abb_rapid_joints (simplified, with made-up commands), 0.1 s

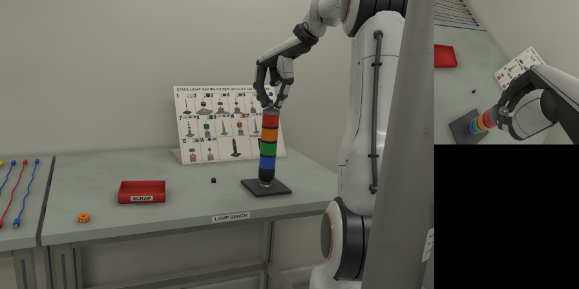R joints 41 12 81 9 78 -84, 582 -296 276, 0 -2 -100, 97 23 0, 16, tips 21 49 176, 34 87 178, 8 86 178, -14 60 79, -31 60 72. Torso joints 389. Camera -215 487 461, 77 -57 -28, -58 -81 4
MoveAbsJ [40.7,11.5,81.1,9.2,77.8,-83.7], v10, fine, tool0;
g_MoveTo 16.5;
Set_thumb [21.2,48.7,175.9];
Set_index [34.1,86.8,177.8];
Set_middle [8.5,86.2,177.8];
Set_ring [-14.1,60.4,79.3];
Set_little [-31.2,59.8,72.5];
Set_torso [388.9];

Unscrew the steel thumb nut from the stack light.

MoveAbsJ [42.4,19.2,70.8,7.1,95.3,-106.0], v500, fine, tool0;
g_MoveTo 1.7;
Set_thumb [21.4,59.5,172.8];
Set_index [32.2,82.3,175.8];
Set_middle [8.6,80.1,175.2];
Set_ring [-14.4,60.0,79.6];
Set_little [-30.4,59.3,72.8];
